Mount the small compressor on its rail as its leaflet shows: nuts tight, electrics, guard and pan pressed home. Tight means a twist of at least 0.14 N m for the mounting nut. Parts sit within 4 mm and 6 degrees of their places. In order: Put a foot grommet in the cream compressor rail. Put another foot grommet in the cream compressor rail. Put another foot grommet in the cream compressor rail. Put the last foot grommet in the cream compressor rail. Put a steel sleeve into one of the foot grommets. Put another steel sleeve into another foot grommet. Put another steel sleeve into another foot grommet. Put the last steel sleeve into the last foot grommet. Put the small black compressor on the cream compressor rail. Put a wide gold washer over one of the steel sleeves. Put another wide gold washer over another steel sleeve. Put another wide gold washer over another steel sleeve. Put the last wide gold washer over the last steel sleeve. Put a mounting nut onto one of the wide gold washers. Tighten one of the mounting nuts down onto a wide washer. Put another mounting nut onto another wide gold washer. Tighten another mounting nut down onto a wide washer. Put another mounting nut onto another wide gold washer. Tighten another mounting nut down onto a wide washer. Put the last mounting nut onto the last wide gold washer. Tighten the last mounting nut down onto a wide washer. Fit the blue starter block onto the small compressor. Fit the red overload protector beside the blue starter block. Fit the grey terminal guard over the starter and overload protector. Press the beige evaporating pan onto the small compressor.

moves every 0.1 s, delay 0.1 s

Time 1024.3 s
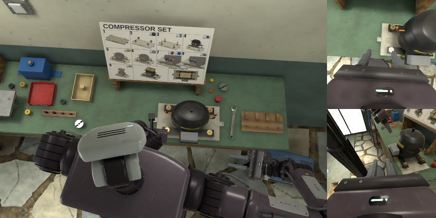C571 R565783294411540523525500597024e604683237 L486796333504586550600499492052e399762302

L460503520500500500492
L461503520
L461503520500500500495
L460503520
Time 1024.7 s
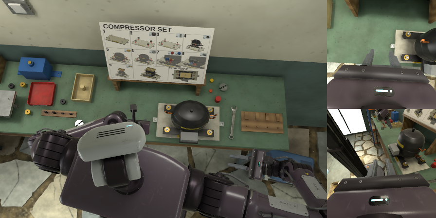C571 R565783294411540523525500597024e604683238 L470798341504586550600500492043e385756304

L461503520
L461502520
L460503520
L459504520
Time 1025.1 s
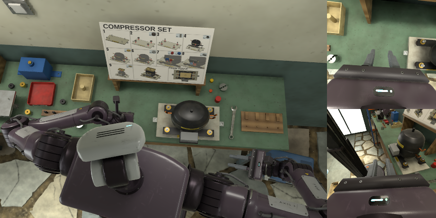C571 R565783294411540523525500597024e604683238 L451799351504586550600500492038e365729316

L459503519
L459502519
L460503519500501500500
L460503520
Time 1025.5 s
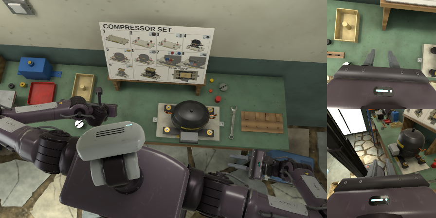C571 R565783294411540523525500597024e604683238 L433800361504587550600500492038e355709312

L461503520
L464507522497500500500
L468511524493500500500
L471514527490500501500
